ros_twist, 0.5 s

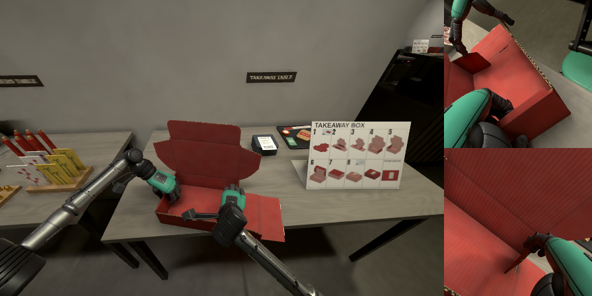R 404 -54 850, 15 -4 -99, 96 -22 16, 96, tips 15 -27 114, 21 119 115, 4 120 117, -12 121 113, -28 117 92. L 487 174 815, 2 7 -100, 24 97 7, 6, tips 16 -41 121, 20 -61 124, 4 -62 124, -12 -62 121, -27 -61 109. Base. Head -5 35. Camera 116 -7 1368, 78 -7 -63, -9 -100 1

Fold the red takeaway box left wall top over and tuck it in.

right_twist: {linear: {x: 0.000, y: 0.000, z: 0.000}, angular: {x: 0.00, y: 0.00, z: 0.00}}
right_gripper: {position: 0.096}
right_thumb: {thumb_x: 0.000, thumb_y: 0.000, thumb_z: 0.000}
right_index: {index_x: 0.000, index_y: 0.000, index_z: 0.000}
right_middle: {middle_x: 0.000, middle_y: 0.000, middle_z: 0.000}
right_ring: {ring_x: 0.000, ring_y: 0.000, ring_z: 0.000}
right_little: {little_x: 0.000, little_y: 0.000, little_z: 0.000}
left_twist: {linear: {x: -0.001, y: 0.000, z: 0.001}, angular: {x: -0.08, y: -0.12, z: 0.00}}
left_gripper: {position: 0.000}
left_thumb: {thumb_x: -0.006, thumb_y: 0.043, thumb_z: 0.026}
left_index: {index_x: 0.002, index_y: -0.027, index_z: 0.010}
left_middle: {middle_x: -0.001, middle_y: -0.013, middle_z: 0.005}
left_ring: {ring_x: 0.000, ring_y: -0.005, ring_z: 0.004}
left_little: {little_x: 0.000, little_y: 0.000, little_z: 0.000}
cmd_vel: {linear: {x: 0.000, y: 0.000}, angular: {z: 0.000}}
head: {pan: 0.00, tilt: 0.00}
